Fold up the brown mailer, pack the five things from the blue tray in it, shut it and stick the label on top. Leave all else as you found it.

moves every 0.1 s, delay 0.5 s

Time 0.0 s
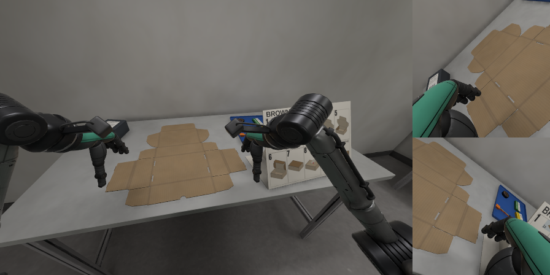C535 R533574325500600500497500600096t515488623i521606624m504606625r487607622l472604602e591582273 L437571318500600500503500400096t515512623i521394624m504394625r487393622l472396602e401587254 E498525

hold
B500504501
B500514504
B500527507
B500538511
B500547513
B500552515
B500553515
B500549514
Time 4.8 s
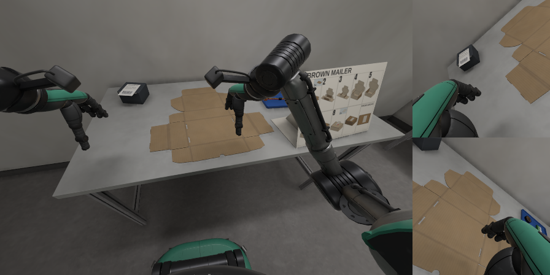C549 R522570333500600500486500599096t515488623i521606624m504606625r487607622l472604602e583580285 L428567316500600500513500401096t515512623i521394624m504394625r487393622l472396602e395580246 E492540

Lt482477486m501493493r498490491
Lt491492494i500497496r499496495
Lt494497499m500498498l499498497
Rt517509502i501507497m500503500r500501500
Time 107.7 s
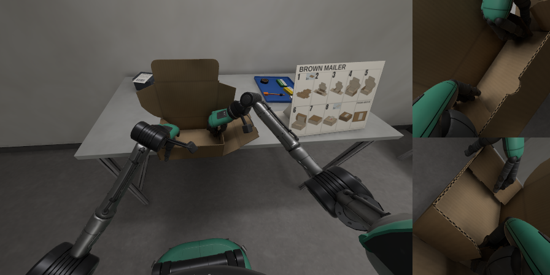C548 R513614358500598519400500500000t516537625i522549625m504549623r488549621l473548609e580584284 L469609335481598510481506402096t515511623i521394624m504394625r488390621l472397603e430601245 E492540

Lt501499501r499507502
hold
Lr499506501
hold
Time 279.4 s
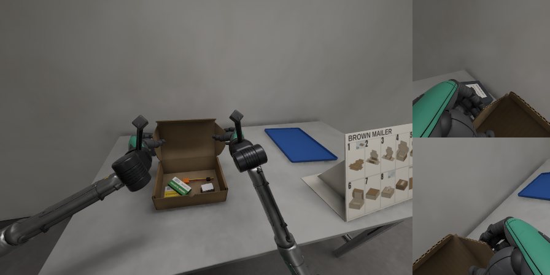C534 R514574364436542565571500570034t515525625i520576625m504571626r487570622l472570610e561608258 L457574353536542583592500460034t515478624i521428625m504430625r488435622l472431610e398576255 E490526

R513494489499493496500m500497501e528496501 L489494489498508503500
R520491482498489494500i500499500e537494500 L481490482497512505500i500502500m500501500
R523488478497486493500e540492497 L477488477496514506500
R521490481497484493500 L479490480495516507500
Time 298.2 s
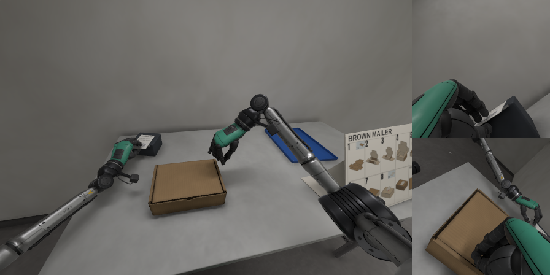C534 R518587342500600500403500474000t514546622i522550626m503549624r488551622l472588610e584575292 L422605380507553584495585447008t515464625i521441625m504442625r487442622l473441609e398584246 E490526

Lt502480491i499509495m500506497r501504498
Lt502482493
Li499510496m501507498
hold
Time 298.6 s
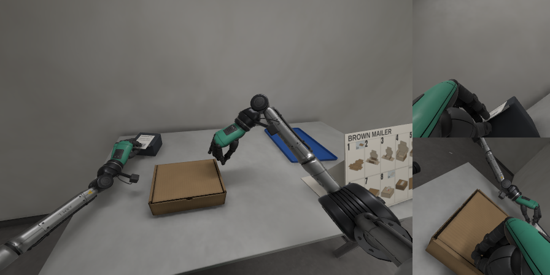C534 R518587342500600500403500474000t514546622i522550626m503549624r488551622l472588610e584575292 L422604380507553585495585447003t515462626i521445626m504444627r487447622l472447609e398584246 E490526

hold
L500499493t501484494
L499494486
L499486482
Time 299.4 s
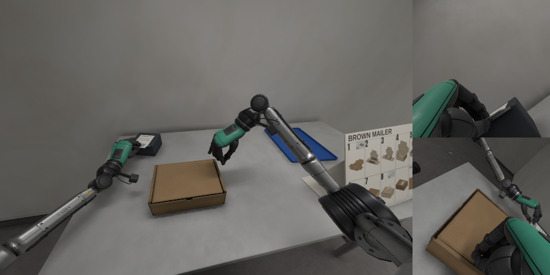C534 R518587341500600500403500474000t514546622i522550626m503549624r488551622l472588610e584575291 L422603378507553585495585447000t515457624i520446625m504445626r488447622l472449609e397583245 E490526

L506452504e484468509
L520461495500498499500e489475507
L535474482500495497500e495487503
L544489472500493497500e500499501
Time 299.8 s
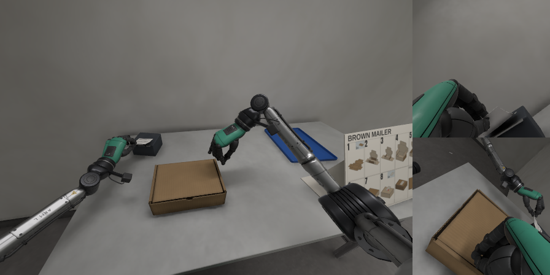C534 R518587342500600500403500474000t514546622i522550626m503549624r488551622l472588610e584575292 L422593373507553585496585447000t515457624i520446625m504447626r488451620l472449609e392581240 E490526

L546497469500493497500e505508503
L547500469500493497500e511515506
L548500470500493497500e516519511
L547499470500493497500e521522513
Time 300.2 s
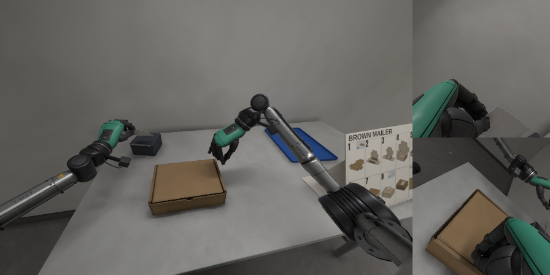C534 R518587342500600500403500474000t514546622i522550626m503549624r488551622l472588610e584575292 L426577372506553585496585447000t515457624i520446625m504447626r488451620l472449609e386569241 E490526

L546501470500492497500e526525515
L547500470501492497500e532527517
L549500470501493496500e538528518
L549501471501493496500e543527518
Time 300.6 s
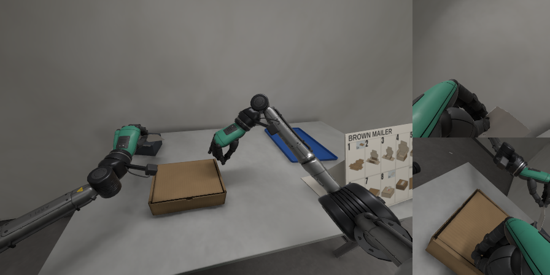C534 R518587342500600500403500474000t514546622i522550626m503549624r488551622l472588610e584575292 L447574358499553585507585447000t515457624i520446625m504447626r488451620l472449609e387572243 E490526

L548501472500493497500e547525517
L541501475500493498500e543520513
L531500480500495498500e535514509
L517500488501497498500
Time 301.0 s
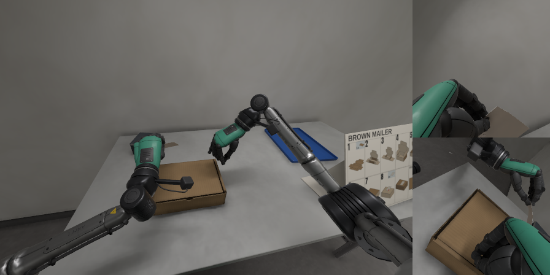C534 R518587342500600500403500474000t514546622i522550626m503549624r488551622l472588610e584575292 L466574345492553585516584449000t515457624i520446625m504447626r488451620l472449609e398581249 E490526

L506500496
L500500500500500500500
hold
L500501500
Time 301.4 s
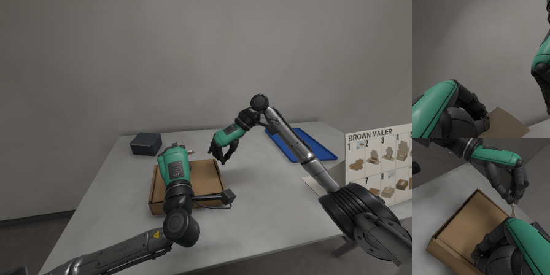C534 R518587342500600500403500474000t514546622i522550626m503549624r488551622l472588610e584575292 L484575334486553584524584451000t515457624i520446625m504447626r488451620l472449609e416592255 E490526

L500511500
L500522501
L500527499
R498500500 L501526495499500500500e499504493
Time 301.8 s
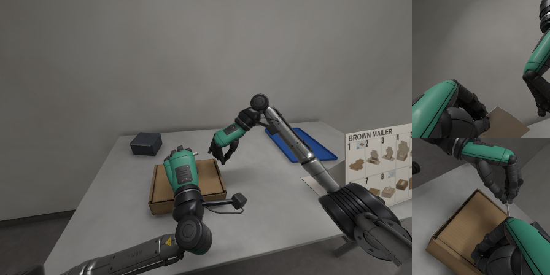C534 R518587342500600500403500474000t514546622i522550626m503549624r488551622l472588610e584575292 L487575332485553584526583451000t515457624i520446625m504447626r488451620l472449609e421593256 E490526

R487503498 L502521491498500500500
R474506497 L502518489497500499500t501486495i500510496m500505497l500501500
R462509496 L502516490496500499500
R455510496 L501514491495500499500
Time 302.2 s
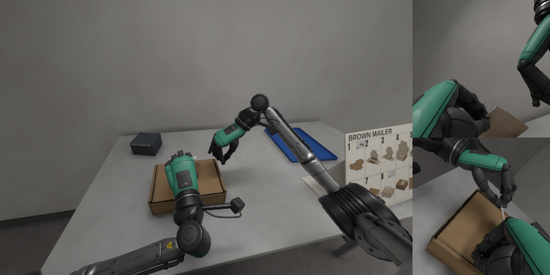C534 R518587342500600500403500474000t514546622i522550626m503549624r488551622l472588610e584575292 L487581332486553584526584451000t515457624i520446625m504447626r488451620l472449609e420594255 E490526

R452511495 L501514492495500499500
R453512494 L501513493495500499500
R461516494 L500509496
R472520496
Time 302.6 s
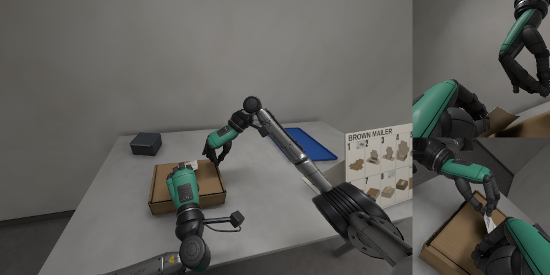C534 R511588341500600500403500474000t514546622i522550626m503549624r488551622l472588610e581576293 L488590329486556582527582449000t515457624i521446625m504447625r488451620l472449610e420597251 E490526

R484519498
R494514499
R499508499
hold
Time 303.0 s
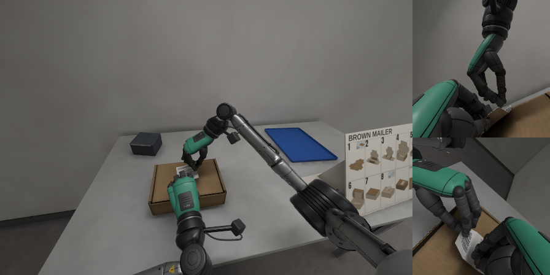C534 R491594339501600499404500474000t514546622i522550626m503549624r488551622l472588610e569578296 L488596325487561578528578443000t516457624i521446625m504447625r488451621l472450609e420598248 E490526

Li499507497m500504498r501504498
hold
Lt500488495i500505498m500503499r500504498
Lt500496499i500502500m500501500r500501500
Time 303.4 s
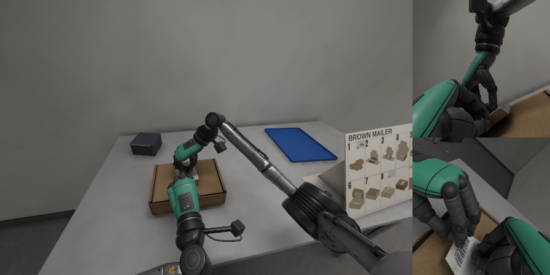C534 R485600338500600500403500474000t514546622i522550625m503549624r488551622l472588610e565580295 L488597325487562578527578443000t516458625i521447625m504447625r488448622l472450609e420599248 E490526

Lt500501500i500499500m500499500r500499500l500499500
Lt500501500i500498500m500498500r500498500l500498500
Lt500501500i500497500m500497500r500498500l500497500
Lt500501499i500497500m500497500r500498500l500497500
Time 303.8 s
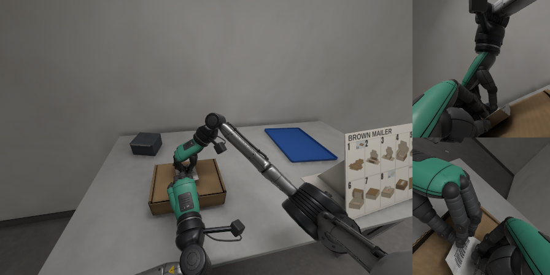C534 R485600338500600500403500474000t514546622i522550625m503549624r488551622l472588610e565580295 L488597325487562578527578443000t516458625i520447625m504447625r488448622l472450609e420599248 E490526

Lt500505499i500494500m500494500r500494500l499493500
Lt499512498i500488500m500489500r500493499l500488500
Lt499511498i500490500m500491500r500492499l500490500
Lt499509498i500495500r500493500l500493500
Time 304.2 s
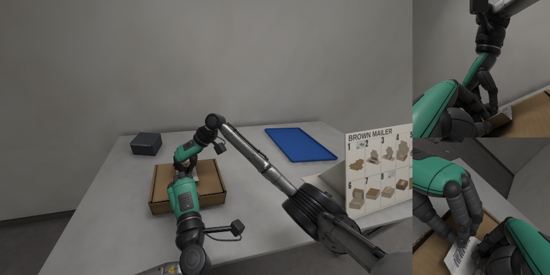C534 R485600338500600500403500474000t514546622i522550625m503549624r488551622l472588610e565580295 L488597325487562578527578443000t515462625i521447625m504447625r488446622l472449609e420599248 E490526

Li500499501l501495500
hold
Lt500499500
Ll500499500
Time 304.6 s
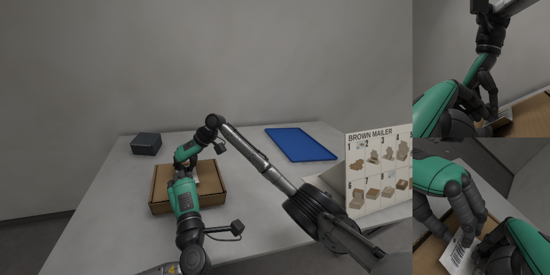C534 R485600338500600500403500474000t514546622i522550625m503549624r488551622l472588610e565580295 L488597325487562578528578443019t515471624i521437625m504437625r488440621l472439609e420599248 E490526

Lt500497501
Lt501497501
Lt501497501
Lt500497501
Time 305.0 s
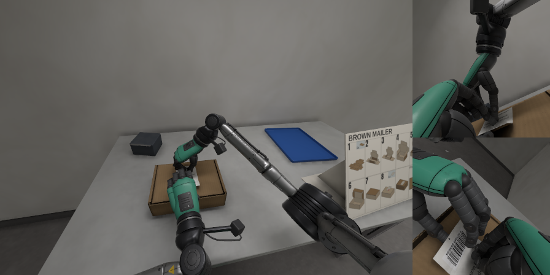C534 R485600338500600500403500474000t514546622i522550625m503549624r488551622l472588610e565580295 L488597325487561578528578443028t515477623i521434625m504434625r488434621l473433609e420599248 E490526

R501502500 L500500500
R501505500
R501508501
hold
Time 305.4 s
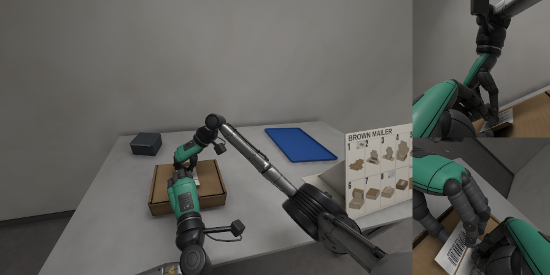C534 R485601338500600500403500474000t514546622i522550625m503549624r488551622l472588610e565580295 L488596325487561578528578443025t515474624i521434626m504434625r488434621l473432609e420599248 E490526

hold
Lt500500499
hold
hold
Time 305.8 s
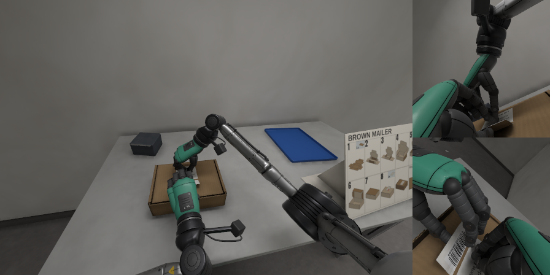C534 R485601338500600500403500474000t514546622i522550625m503549624r488551622l472588610e565581295 L488596325487561578528578443023t515472625i521434626m504434625r488434621l473432609e420599248 E490526

hold
hold
hold
Lt499499500
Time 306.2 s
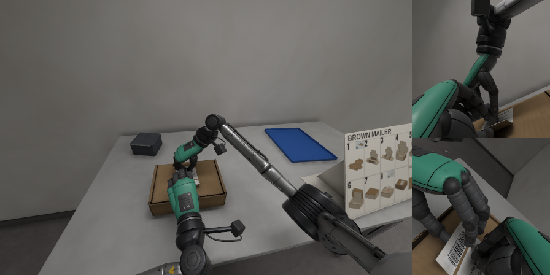C534 R485601338499600500404499474000t513546622i522549625m503549624r488551622l472588610e565581295 L488597325487561578528578443023t515472625i521434626m504434625r488434621l473432609e420599248 E490526

L500500502
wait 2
Lt500501500
hold
L500500500
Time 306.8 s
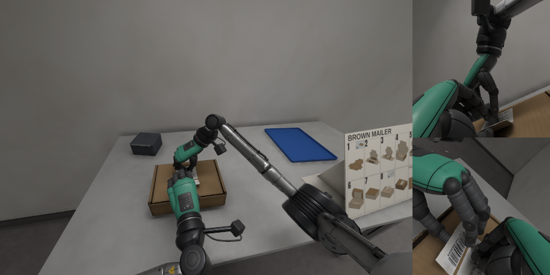C534 R485601338499600500404499474000t513546622i522549625m503549624r488551622l472588610e565581295 L488596325487561578528578443023t515472624i521434626m504434625r488434621l473432609e420599248 E490526

L500500497
L501500496
L501499495
L501499495e500499501
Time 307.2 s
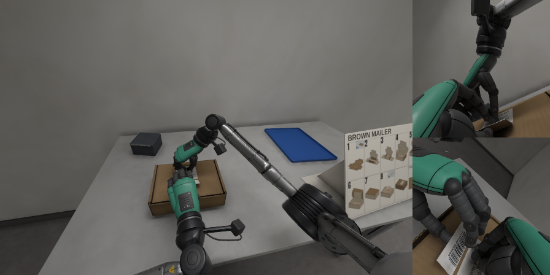C534 R485601338499600500404499474000t513546622i522549625m503549624r488551622l472588610e565581295 L488596326487561578528578443023t514472624i521434626m504434625r488434621l473432609e420599249 E490526

L500500495
L501500496
L501500495
L501500495
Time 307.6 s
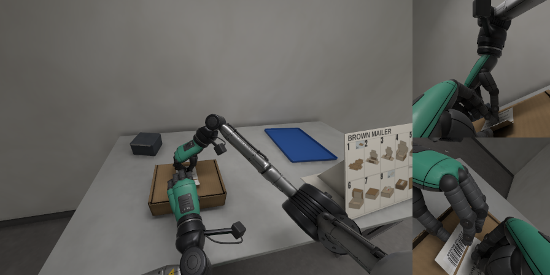C534 R485601338499600500404499474000t513546622i522549625m503549624r488551622l472588610e565581295 L489596324487561578528578443023t514472624i521434626m504434625r488434621l473432609e420599248 E490526

L500500496
L500500498
hold
hold
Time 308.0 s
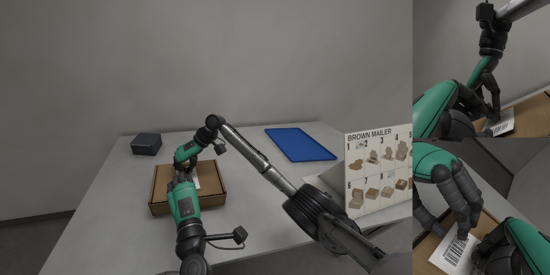C534 R485601338499600500404499474000t513546622i522549625m503549624r488551622l472588610e565581295 L489596322487561578528578443023t514472624i521434626m504434625r488434621l473432609e420599248 E490526

R502501501 L491494499
R502493500 L480488498
R501487500 L471484500e474489495
R500484501 L467483503e471485495
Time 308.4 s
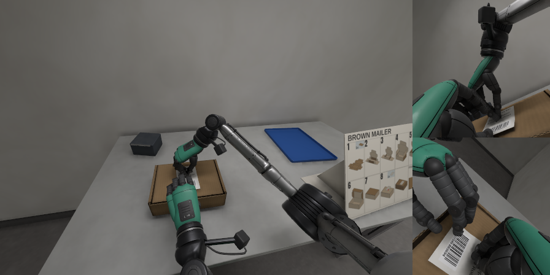C534 R485601338499600500404499474000t513546622i522549625m503549624r488551622l472588610e565581295 L489596320487561578528578443023t514472624i521434626m504434625r488434621l473432609e420599247 E490526

R499489507 L462482507e467481493
R497496514 L459482510e465478490
R496500517 L457482512e465475487
R496501516 L456482513e467472486
